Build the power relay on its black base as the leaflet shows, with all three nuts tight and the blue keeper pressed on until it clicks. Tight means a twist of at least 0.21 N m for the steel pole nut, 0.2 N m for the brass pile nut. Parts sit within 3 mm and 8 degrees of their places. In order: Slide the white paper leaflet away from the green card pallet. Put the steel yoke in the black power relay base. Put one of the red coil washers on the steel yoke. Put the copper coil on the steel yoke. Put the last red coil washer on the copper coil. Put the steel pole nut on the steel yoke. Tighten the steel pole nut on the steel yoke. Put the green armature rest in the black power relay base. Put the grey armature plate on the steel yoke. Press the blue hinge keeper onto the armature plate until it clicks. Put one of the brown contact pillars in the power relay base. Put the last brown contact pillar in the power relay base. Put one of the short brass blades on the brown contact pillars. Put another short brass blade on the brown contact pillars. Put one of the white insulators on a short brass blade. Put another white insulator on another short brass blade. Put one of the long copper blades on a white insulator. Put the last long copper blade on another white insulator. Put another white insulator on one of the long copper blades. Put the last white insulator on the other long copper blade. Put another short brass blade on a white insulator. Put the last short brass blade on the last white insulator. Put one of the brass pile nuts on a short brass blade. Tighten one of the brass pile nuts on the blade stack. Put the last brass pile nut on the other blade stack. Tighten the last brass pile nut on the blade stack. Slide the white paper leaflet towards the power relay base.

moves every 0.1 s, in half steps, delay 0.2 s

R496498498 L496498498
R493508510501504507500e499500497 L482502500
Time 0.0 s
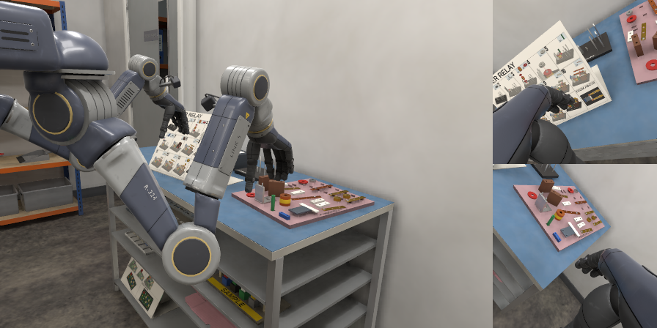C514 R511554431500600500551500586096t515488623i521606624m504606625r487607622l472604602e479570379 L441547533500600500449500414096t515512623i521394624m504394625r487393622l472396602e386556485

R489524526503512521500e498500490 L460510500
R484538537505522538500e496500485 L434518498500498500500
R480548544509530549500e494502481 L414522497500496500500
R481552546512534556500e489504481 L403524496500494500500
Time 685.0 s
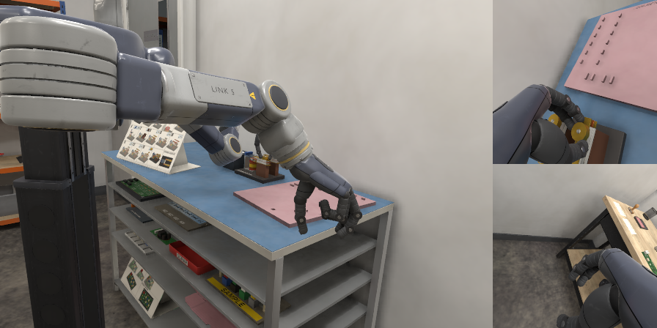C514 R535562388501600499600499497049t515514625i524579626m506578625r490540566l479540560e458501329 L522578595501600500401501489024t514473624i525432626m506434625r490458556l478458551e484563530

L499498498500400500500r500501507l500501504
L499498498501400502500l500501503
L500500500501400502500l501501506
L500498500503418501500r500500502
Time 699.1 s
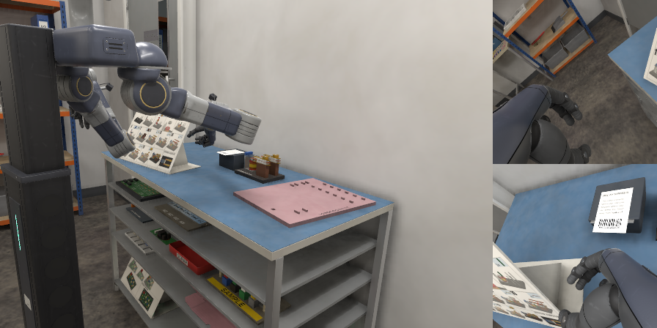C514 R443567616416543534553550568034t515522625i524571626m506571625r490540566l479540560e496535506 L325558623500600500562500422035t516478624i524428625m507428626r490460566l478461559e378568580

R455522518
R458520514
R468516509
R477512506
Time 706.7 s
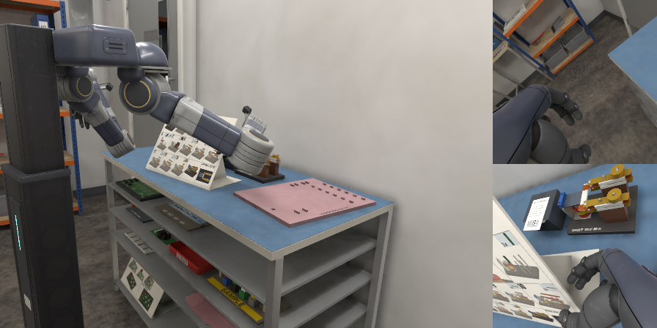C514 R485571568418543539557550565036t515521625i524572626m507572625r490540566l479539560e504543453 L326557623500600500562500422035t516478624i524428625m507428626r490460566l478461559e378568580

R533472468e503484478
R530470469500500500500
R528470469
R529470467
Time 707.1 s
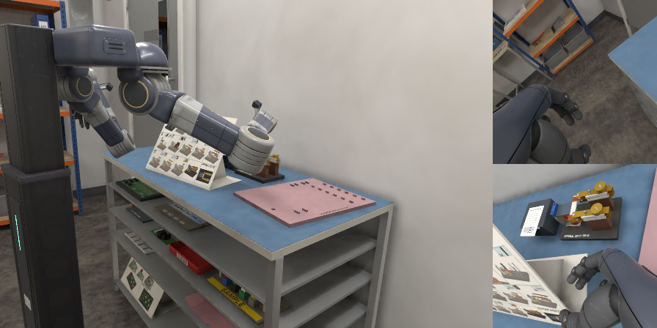C514 R492565562419543539557550565036t515521625i524572626m507572625r490540566l479539560e504540448 L326557623500600500562500422035t516478624i524428625m507428626r490460566l478461559e378568580

R526472468
R521476471
R515484479
R507492492
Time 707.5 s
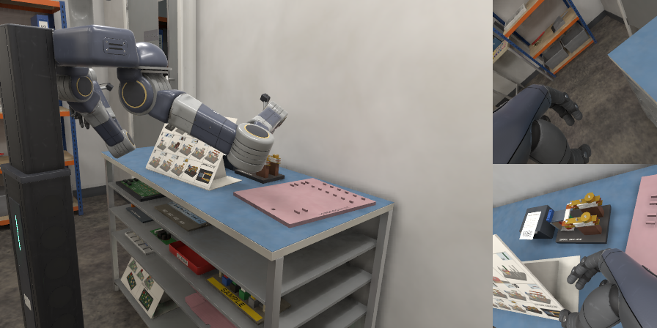C514 R498559555419543539557550565036t515521625i524572626m507572625r490540566l479539560e503538443 L326557623500600500562500422035t516478624i524428625m507428626r490460566l478461559e378568580

hold
hold
hold
hold
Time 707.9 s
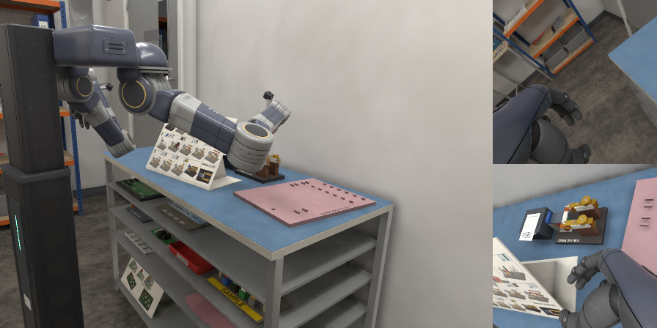C514 R498559555418543538557550565036t515521625i524572626m507572625r490540566l479539560e503538443 L326557623500600500562500422035t516478624i524428625m507428626r490460566l478461559e378568580

hold
R496500499
hold
hold
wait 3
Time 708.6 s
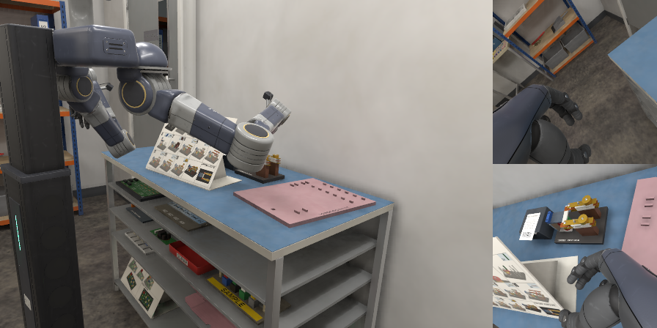C514 R498559555418543538557550565036t515521625i524572626m507572625r490540566l479539560e503538443 L326557623500600500562500422035t516478624i524428625m507428626r490460566l478461559e378568580

hold
hold
hold
hold
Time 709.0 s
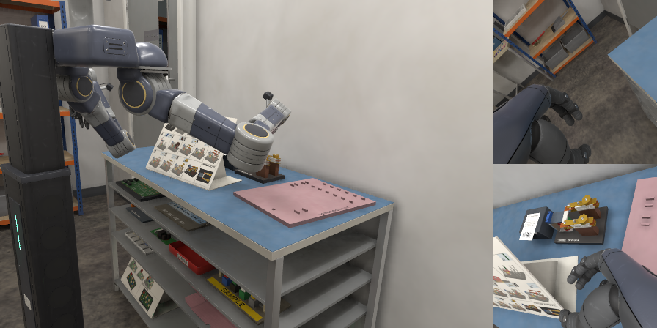C514 R498559555418543538557550565036t515521625i524572626m507572625r490540566l479539560e503538443 L326557623500600500562500422035t516478624i524428625m507428626r490460566l478461559e378568580

hold
hold
hold
hold
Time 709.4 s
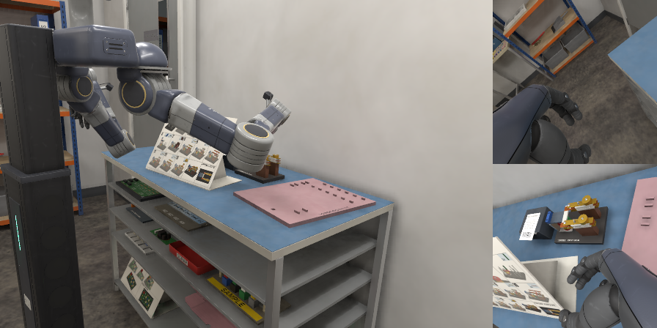C514 R498559555418543538557550565036t515521625i524572626m507572625r490540566l479539560e503538443 L326557623500600500562500422035t516478624i524428625m507428626r490460566l478461559e378568580

done
